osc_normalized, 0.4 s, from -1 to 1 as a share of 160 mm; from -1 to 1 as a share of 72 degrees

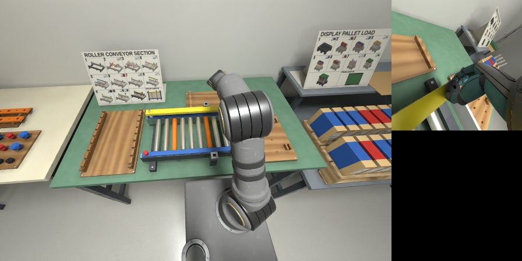R 518 -58 937, 0 2 -100, 39 -92 -2, 27, tips 13 20 104, 20 60 105, 5 58 105. Base. Camera 11 154 1466, 57 -4 -82, -7 -100 0

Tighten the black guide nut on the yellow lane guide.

[0.005, 0.004, -0.001, -0.001, -0.004, -0.620, 0.71, -0.008, 0.007, 0.002, 0.000, 0.000, 0.000, 0.003, 0.004, 0.009, 0.000, 0.000, 0.000]
